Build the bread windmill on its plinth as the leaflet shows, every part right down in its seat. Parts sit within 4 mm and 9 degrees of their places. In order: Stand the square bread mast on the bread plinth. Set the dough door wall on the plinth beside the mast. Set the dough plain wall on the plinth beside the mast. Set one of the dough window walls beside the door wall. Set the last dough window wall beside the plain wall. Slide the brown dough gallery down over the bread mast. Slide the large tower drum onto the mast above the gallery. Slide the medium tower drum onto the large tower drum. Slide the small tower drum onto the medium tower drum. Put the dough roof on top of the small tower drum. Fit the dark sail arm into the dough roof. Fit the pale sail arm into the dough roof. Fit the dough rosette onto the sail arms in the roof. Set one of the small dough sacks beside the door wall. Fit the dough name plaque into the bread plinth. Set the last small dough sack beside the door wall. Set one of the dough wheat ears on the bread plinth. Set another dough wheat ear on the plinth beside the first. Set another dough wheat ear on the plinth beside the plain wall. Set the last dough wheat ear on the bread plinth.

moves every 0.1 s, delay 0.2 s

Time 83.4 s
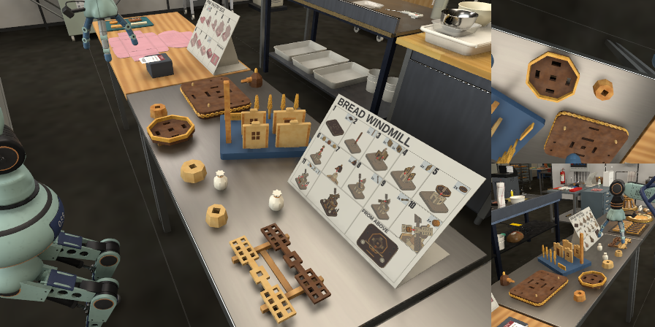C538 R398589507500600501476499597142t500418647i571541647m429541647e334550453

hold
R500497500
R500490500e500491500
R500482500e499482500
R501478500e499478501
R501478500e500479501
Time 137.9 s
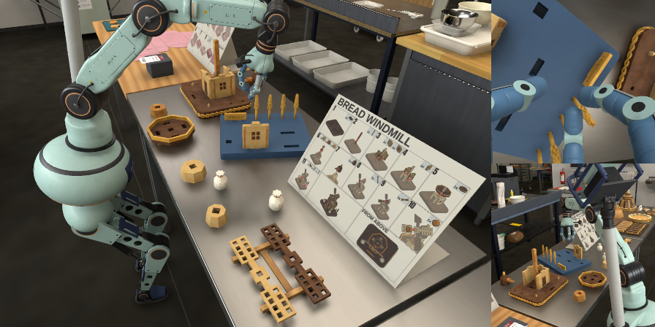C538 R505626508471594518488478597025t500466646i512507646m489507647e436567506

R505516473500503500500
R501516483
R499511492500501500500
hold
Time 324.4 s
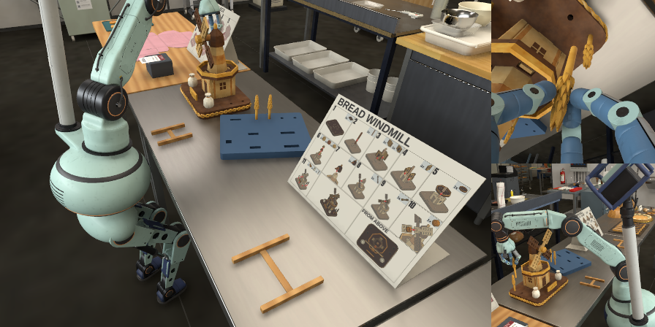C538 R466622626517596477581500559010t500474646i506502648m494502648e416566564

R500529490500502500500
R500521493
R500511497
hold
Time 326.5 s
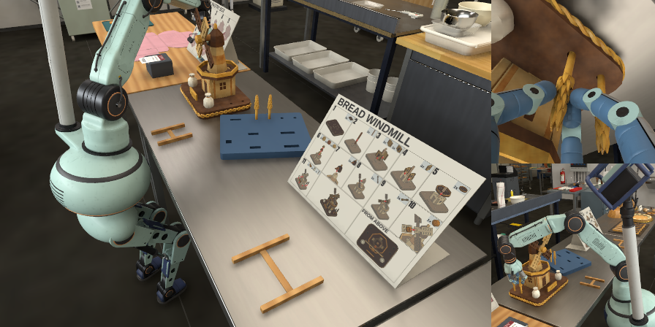C538 R463648622517596478583498556010t500474646i506502648m494502648e415563561

Rt500499500i501501500m499501500
Rt500498500m499501500
hold
Rt500498500i501501500m499501500
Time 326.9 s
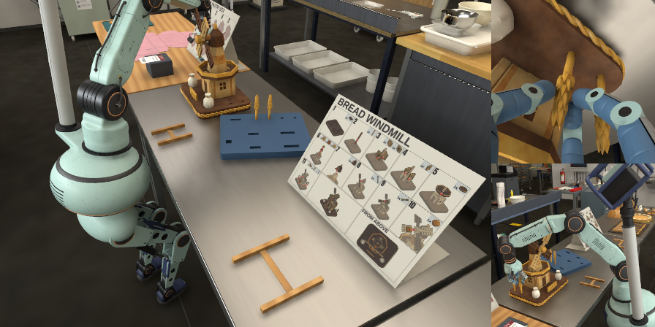C538 R463648622517596478583498556013t500473646i507504649m492504648e415563561

Rt500498500
Rt500498500m499501500
Rt500498500i501500500
Rt500497500i501500500m499501500
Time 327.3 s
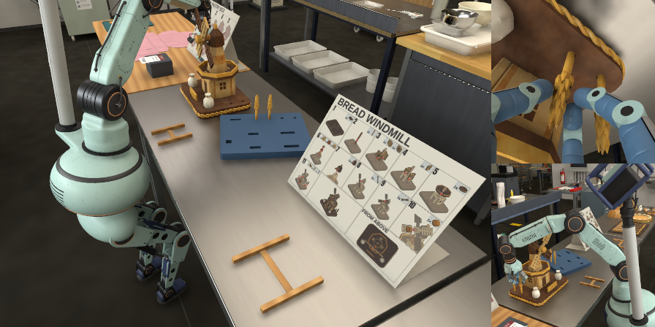C538 R463648622517596478583498556016t500471646i508505648m491505648e415563561

hold
Rt500497500i501501500
Rt500491500i504502499m498501498
R501498501
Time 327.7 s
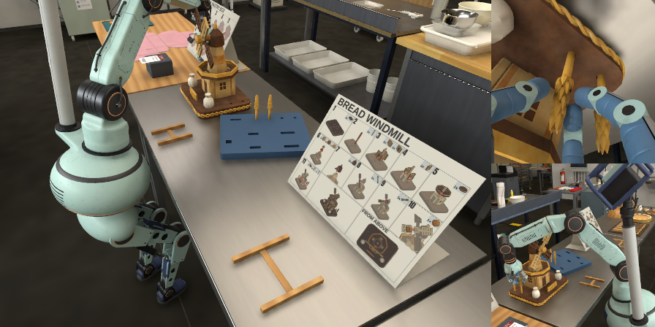C538 R463648622517596478583498556020t500468646i509505648m490505648e415563561

R501495501i502501498m498501499
R501486500
R501475501
R506465503501499501500
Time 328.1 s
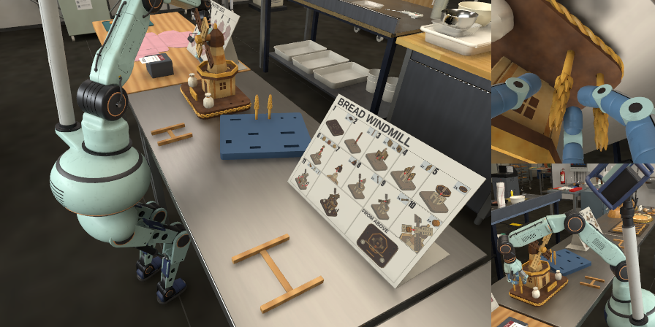C538 R463647622517596478583498556028t500459646i512507647m489506646e415563561

R513457504501497502500
R521452500501494504500
R528450493502493504500
R535452484502492505500
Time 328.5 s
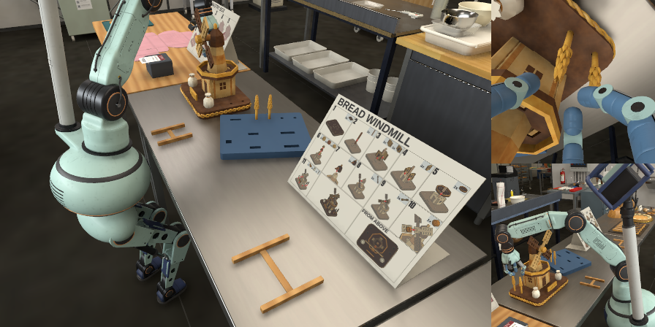C538 R466632623516597480582498558029t500459646i512507646m489506646e416562559

R538457476502491505500
R540465470503491505500
R541470464503491504500
R541476459503491504500
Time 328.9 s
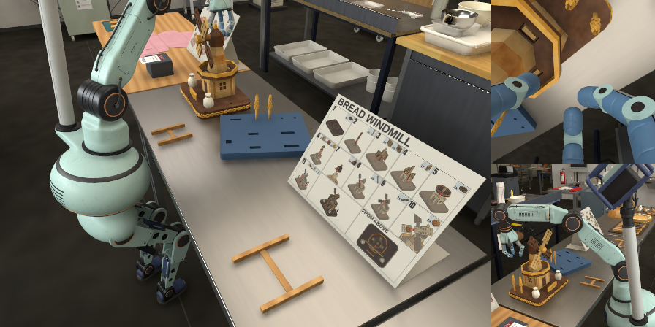C538 R480611617511598485574502567029t500459646i512507646m489506646e423564557

R541482456503491504500
R539490454502492503500
R538497451502492503500
R535504449503493503500
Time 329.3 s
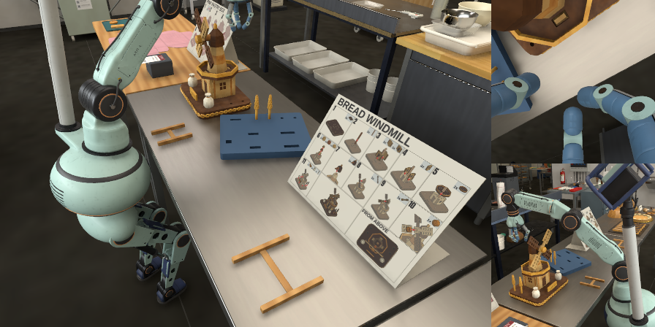C538 R498600600507599492564502577029t500459646i512507646m489506646e433566550

R532510449503494503500
R529516448502494502500
R525522450501495501500
R521529450501495501500
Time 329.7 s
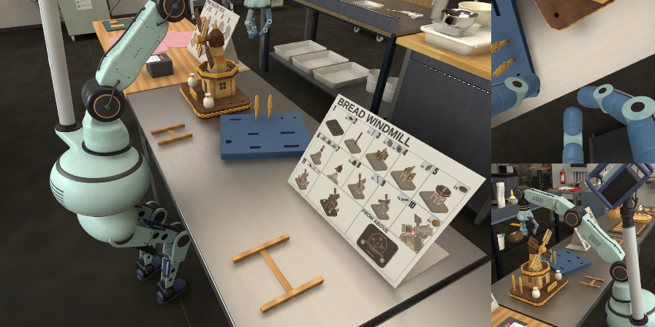C538 R514601578502600497555501584029t500459646i512507646m489506646e440565539

R517535452502496501500
R511538457501497501500
R507540462501497501500
R503538469
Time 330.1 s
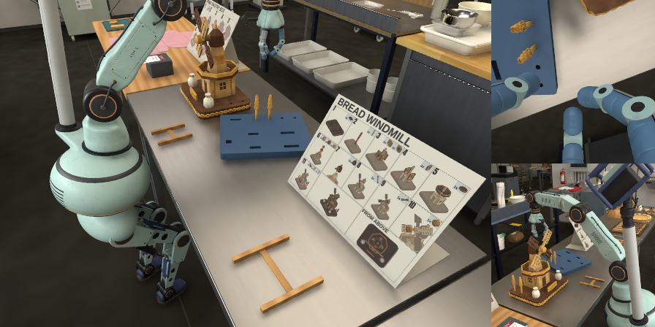C538 R523614556500600500549500587029t500459646i512507646m489506646e441561529

R501535474500499500500
R499528481
R499521487500499500500
R499512493
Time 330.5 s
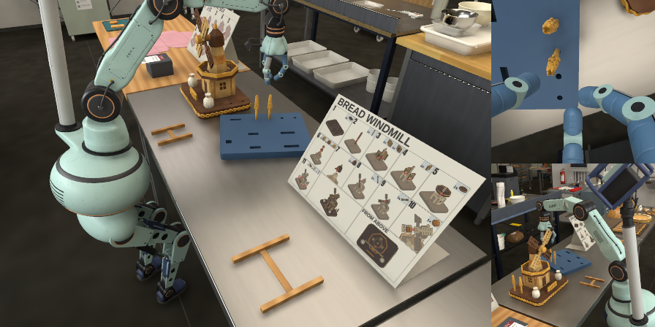C538 R525631541499600502546499589029t500459646i512507646m489506646e441559524

hold
hold
hold
R501509502t500504500i496498500m504498500
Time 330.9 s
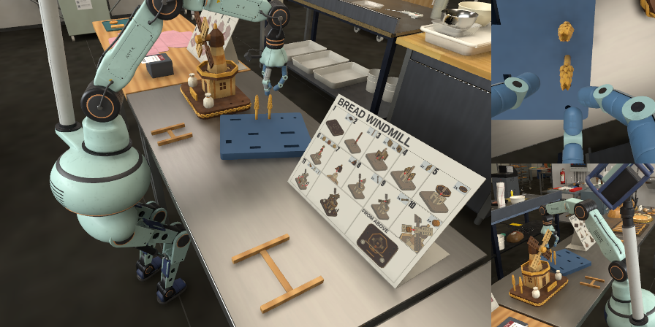C538 R524637538499600502545499589029t500459646i512507646m489506646e441559522

R501518503
R501520502t500504500m504498500
R500518500t500504500i496498500m505497500
R500516500t500504500i496498500
